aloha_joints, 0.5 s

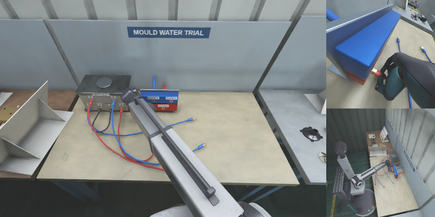R joints -32 82 208 -30 -86 131, 693 289 40, 27 18 -95, 1 -98 -18, 0, tips 15 36 105, 19 60 104, 7 32 71, -8 29 64, -17 31 56. Torso joints 695. Base. Camera 29 173 823, 67 1 -75, 2 -100 0
[-0.561, 1.425, 0.208, -0.520, -1.497, 2.293, 0.00, 0.015, 0.036, 0.105, 0.019, 0.060, 0.104, 0.007, 0.032, 0.071, -0.008, 0.029, 0.064, -0.017, 0.031, 0.056, 0.695, 0.000, 0.000, 0.000]

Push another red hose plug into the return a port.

[-0.559, 1.425, 0.212, -0.520, -1.494, 2.286, 0.00, 0.021, 0.060, 0.085, 0.025, 0.036, 0.083, 0.007, 0.032, 0.070, -0.009, 0.029, 0.062, -0.017, 0.032, 0.058, 0.695, 0.000, 0.000, 0.000]
